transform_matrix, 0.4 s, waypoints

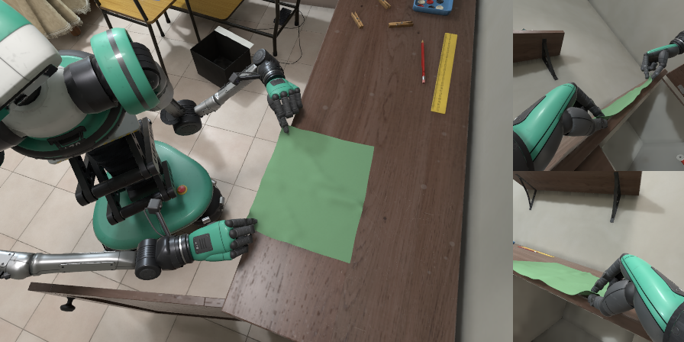R 555 321 820, -5 82 -57, 38 54 75, 0, tips 16 32 125, 17 47 124, 6 44 66, -10 41 59, -21 41 54. L 359 504 811, 82 -13 -56, -55 9 -83, 0, tips 16 -40 126, 16 -54 126, 6 -44 66, -10 -41 60, -21 -40 54. Camera 780 285 1454, -46 14 -88, 42 90 -8
right matrix: -0.923 0.382 -0.055 0.555 0.177 0.545 0.820 0.321 0.343 0.747 -0.570 0.820; gripper: 0.000; thumb: 0.016 0.032 0.125; index: 0.017 0.047 0.124; middle: 0.006 0.044 0.066; ring: -0.010 0.041 0.059; little: -0.021 0.041 0.054
left matrix: -0.160 -0.552 0.818 0.359 -0.987 0.086 -0.135 0.504 0.004 -0.829 -0.559 0.811; gripper: 0.000; thumb: 0.016 -0.040 0.126; index: 0.016 -0.054 0.126; middle: 0.006 -0.044 0.066; ring: -0.010 -0.041 0.060; little: -0.021 -0.040 0.054

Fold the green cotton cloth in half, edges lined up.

right matrix: -0.899 0.433 -0.063 0.557 0.152 0.444 0.883 0.318 0.411 0.784 -0.465 0.875; thumb: 0.015 0.038 0.123; middle: 0.006 0.044 0.067
left matrix: -0.160 -0.545 0.823 0.358 -0.987 0.087 -0.134 0.505 0.001 -0.834 -0.552 0.870; thumb: 0.015 -0.051 0.123; index: 0.018 -0.044 0.123; middle: 0.006 -0.044 0.067; ring: -0.010 -0.041 0.059; little: -0.021 -0.040 0.055
